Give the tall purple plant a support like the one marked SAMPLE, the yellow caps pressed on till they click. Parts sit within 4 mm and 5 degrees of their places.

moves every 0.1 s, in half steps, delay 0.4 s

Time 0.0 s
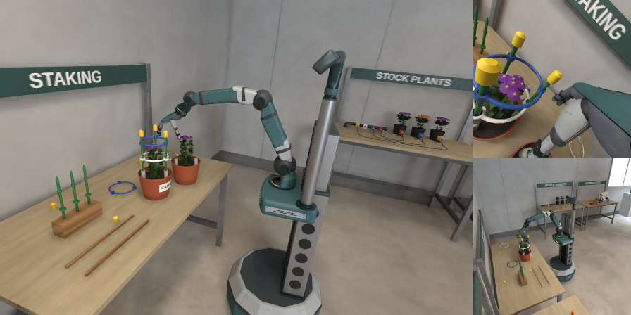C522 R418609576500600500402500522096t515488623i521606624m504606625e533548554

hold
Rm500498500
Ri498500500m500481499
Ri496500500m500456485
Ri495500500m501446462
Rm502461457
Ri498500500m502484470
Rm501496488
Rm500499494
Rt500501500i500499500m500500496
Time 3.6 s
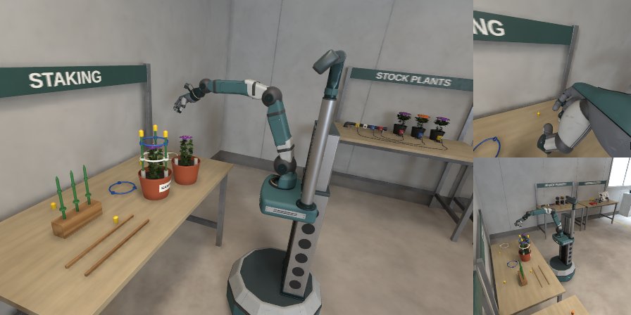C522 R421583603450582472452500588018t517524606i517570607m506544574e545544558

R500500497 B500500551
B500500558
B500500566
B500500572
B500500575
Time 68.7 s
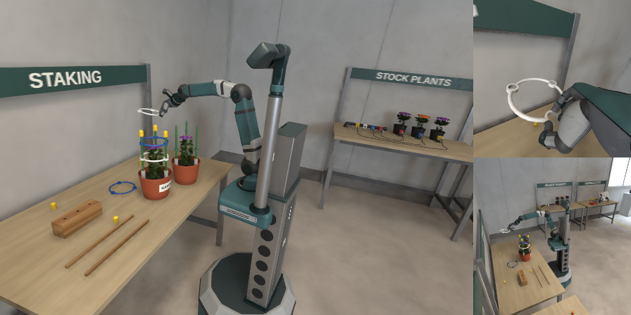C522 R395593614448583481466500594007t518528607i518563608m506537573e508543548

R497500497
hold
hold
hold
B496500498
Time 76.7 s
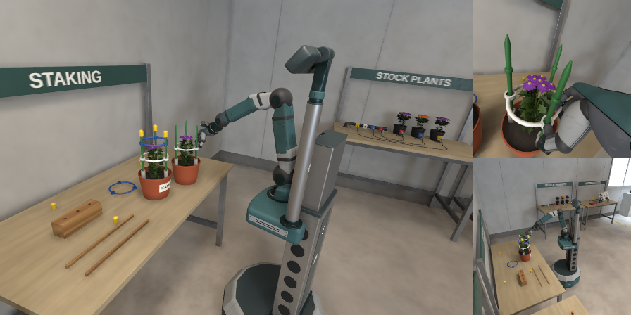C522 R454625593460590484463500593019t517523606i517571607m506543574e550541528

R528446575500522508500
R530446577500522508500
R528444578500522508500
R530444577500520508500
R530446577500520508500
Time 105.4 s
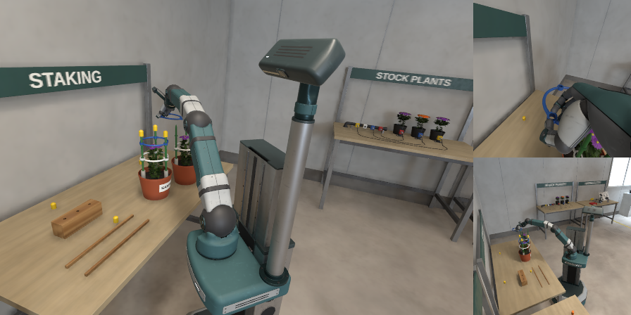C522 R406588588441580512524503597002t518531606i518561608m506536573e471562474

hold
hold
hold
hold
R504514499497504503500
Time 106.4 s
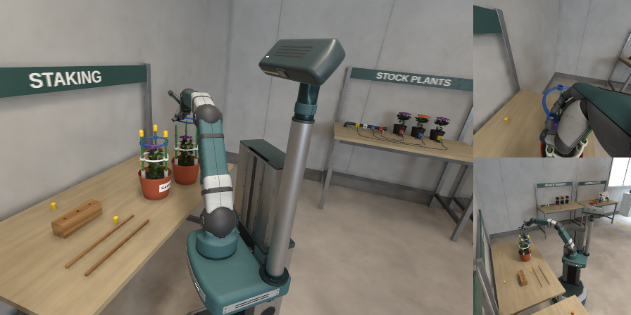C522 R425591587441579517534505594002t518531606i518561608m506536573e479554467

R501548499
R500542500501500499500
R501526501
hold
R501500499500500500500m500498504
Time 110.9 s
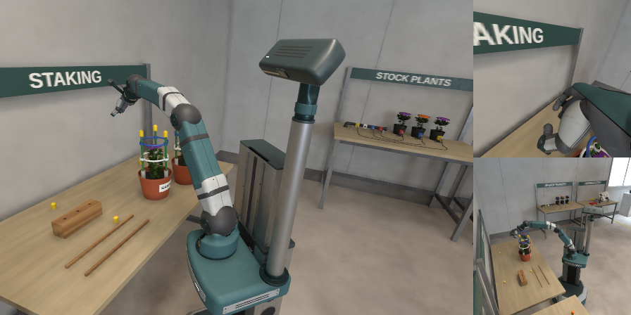C522 R363579540442581491488503599019t517523606i517571607m506543574e463553455

R445586464500490500500
R451588467500490500500
R452590471501492501500
R454592472501492501500
R455592471500492500500
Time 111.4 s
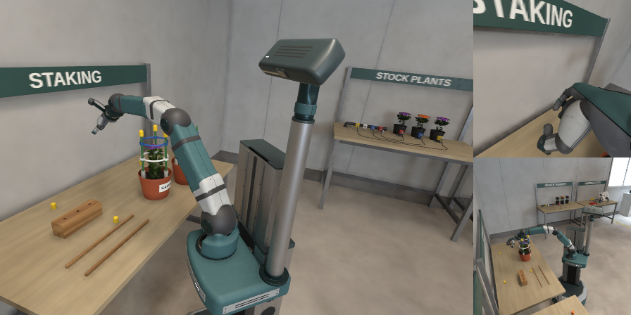C522 R346597529443581485477502597019t517523606i517571607m506543574e455557455

R454590470500492500500
R455590471501492501500
R455592471501492501500
R455592471500492500500
R454592472500492500500
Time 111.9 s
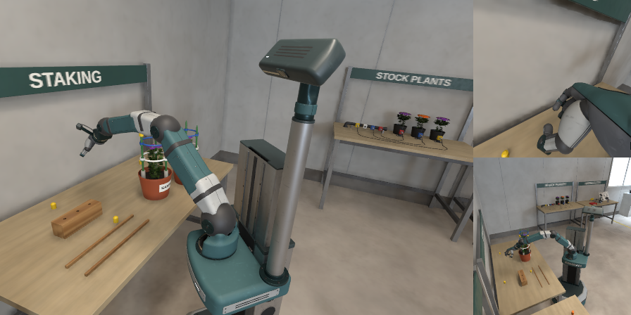C522 R332624520445581481469501595019t517523606i517571607m506543574e446564456

R454590470501492501500
R455590471501492501500
R455590471500492500500
R457588472500494500500
R464574477501494501500
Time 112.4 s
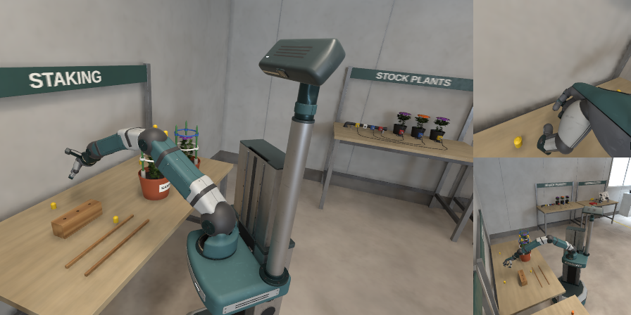C522 R320649512447582477462501592019t517523606i517571607m506543574e435576458

R473554484501496501500
R487528493
hold
hold
hold
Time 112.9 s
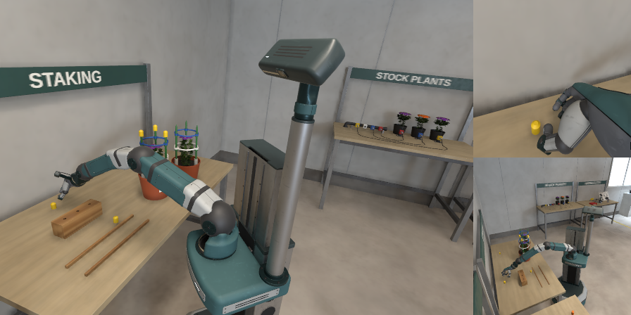C522 R309671505449582475456500590019t517523606i517571607m506543574e425594458

hold
R489520494500498500500
R479538490
R475542488500496500500
R480532491
R486526491500498500500
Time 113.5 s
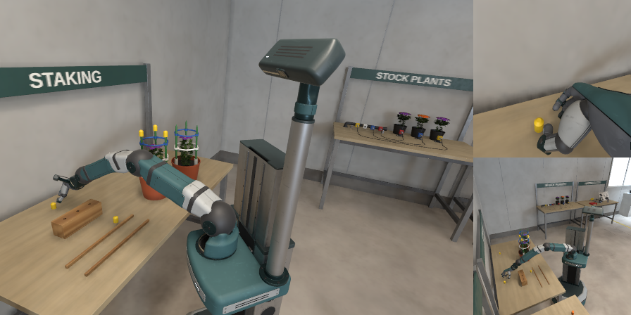C522 R308673505448582474456500590019t517523606i517571607m506543574e423597458

R489522494500498500500
R493512496
hold
hold
hold
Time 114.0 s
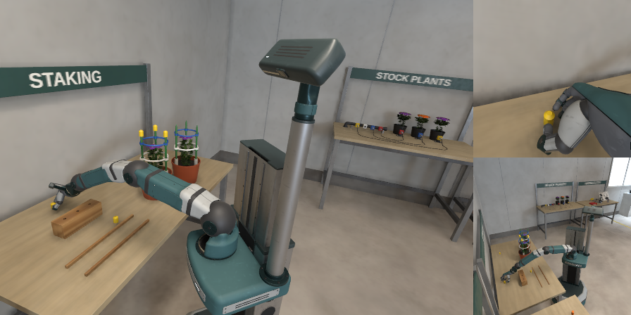C522 R303682502449582473453500588019t517523606i517571607m506543574e420609457

Rt500505500i500496500
hold
Rt501504500i501496500
Ri501496500
Rt500501500i500496500
Rt500502500i500496500
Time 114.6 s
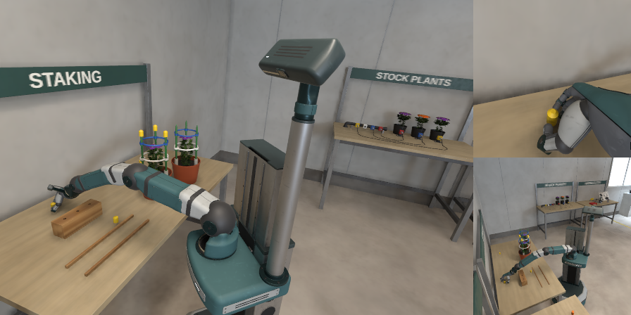C522 R302684502449582473453500588018t517523606i517570607m506543574e419611457

Rt500503500i500495500
Rt500503500
Rt500500499i500499499
Rt501504498i501496497m500500498
Rt501508496i502492495m501500497
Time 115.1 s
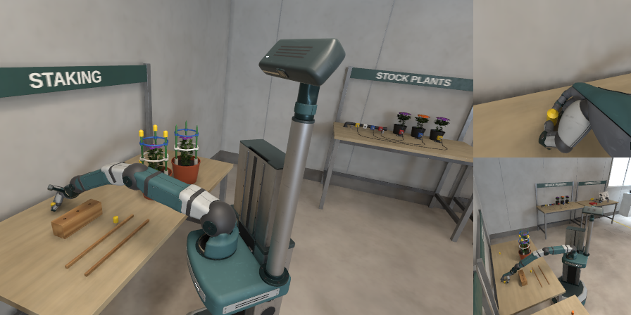C522 R302684502449582473453500588009t517529606i518564607m506543574e419611457

Rt501509497m501500497
Rt501509497i502490496m500500497
R503482500i501490496m500500497
R511450497m500500497
R531430492m500500497
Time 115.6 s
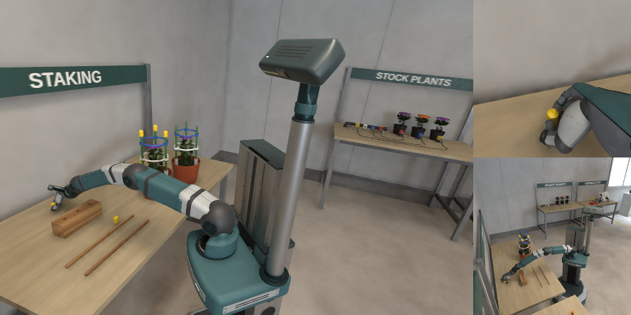C522 R302684502449582473453500588006t518531605i518562607m506543572e419611457

R558434485500502500500
R581446480m500500497
R592452475
R597456473500502497500
R597458473499502499500m500501498
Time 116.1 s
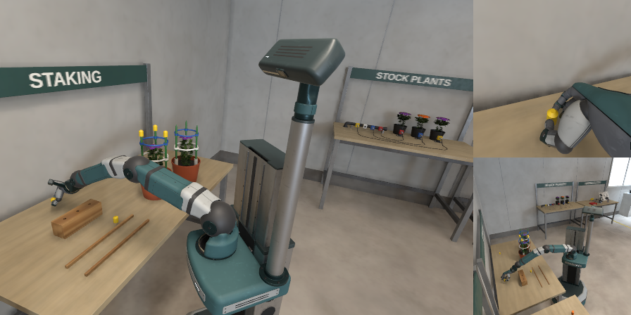C522 R304677501449582473453500588006t518531606i518562608m507543568e422600457

R599460476499504499500
R601458480499504499500
R601456486500506497500
R599458493500506497500
R600458500499508499500
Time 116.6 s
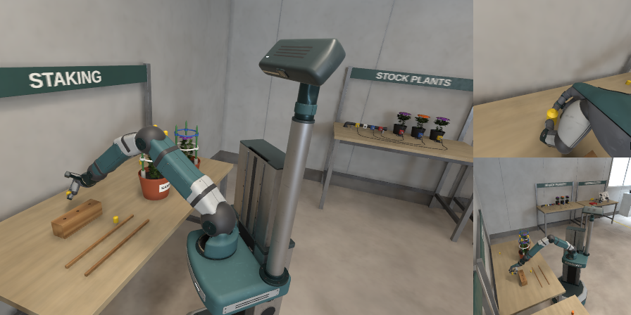C522 R327663496448582475455499589006t518531606i518562608m506543564e436571452

R599456507499510499500
R599456513499512499500
R597456520499514499500
R597456528499516499500
R596458535500518497500
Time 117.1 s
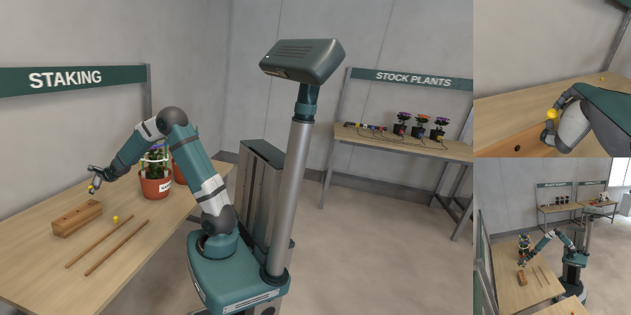C522 R354652493447582478460499592006t518531606i518562608m506544563e456553445

R594458543500518497500
R593458547500520497500
R593458550499522499500
R593458552499522499500
R591458554501522499500
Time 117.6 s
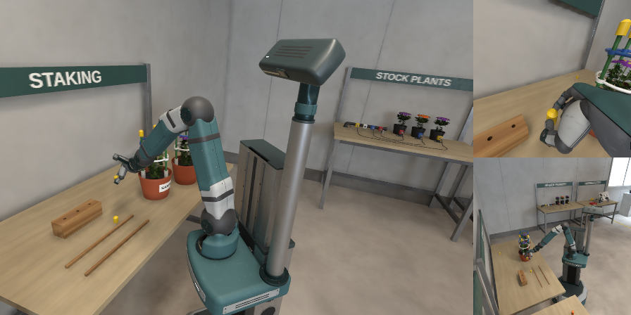C522 R380640498444581485473499596006t518531606i518562608m506544563e476543437

R590458555501522499500
R588458559499524499500
R587458564499524499500
R584458569501524499500
R579458573501524499500
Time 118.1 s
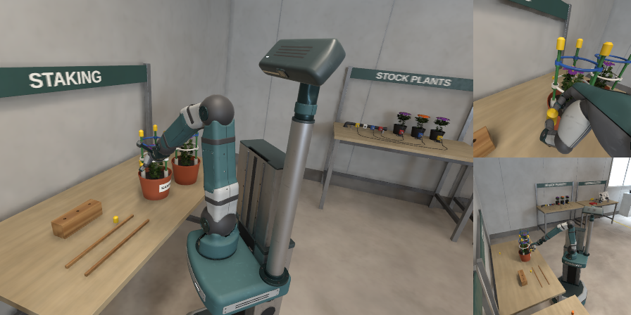C522 R406627511442582496493500600006t518531606i518562608m506544563e490539429

R575458580500524500500
R571460585500522500500
R565460587501520499500
R561460592501518499500
R555462594500516500500
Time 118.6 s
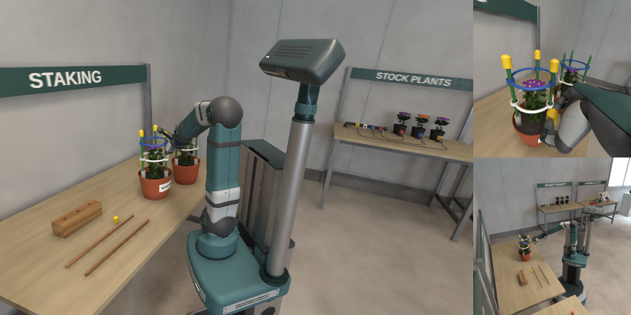C522 R427616528443582508515500599006t518531606i518562608m506544563e495539424

R548462598500516500500
R544464600500514500500
R539466601501512499500
R535466602501510499500
R534466601500510500500
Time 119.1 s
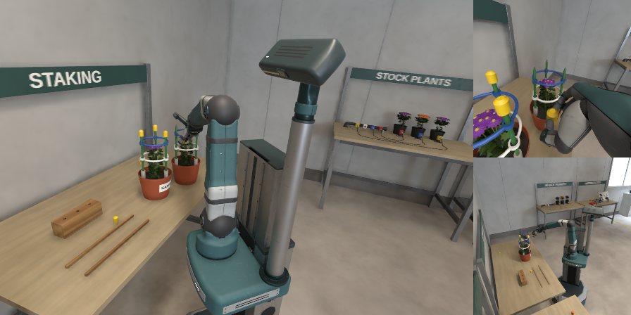C522 R443606551445582518532500595006t518531606i518562608m506544563e492540433

R531468590501510501500
R524474571
R516484546503504500500
R510494521
hold
